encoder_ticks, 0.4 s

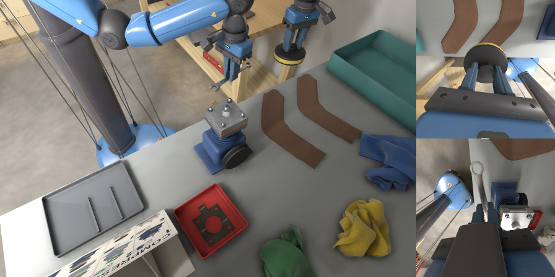R joints -30 41 71 0 -111 -43, 574 71 1102, 1 0 -100, 96 -28 1, 13. L joints 8 49 57 0 -105 135, 685 298 1109, 0 0 -100, -60 -80 0, 36. Torso joints 829. Base. Camera 810 -459 1589, -29 49 -82, 86 51 0
1705,2510,2854,2046,780,1554,13,2137,2604,2691,2050,850,3585,36,829,0,0,2048

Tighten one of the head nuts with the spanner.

1704,2505,2868,2045,773,1555,0,2137,2596,2712,2050,838,3585,0,829,41,13,2048
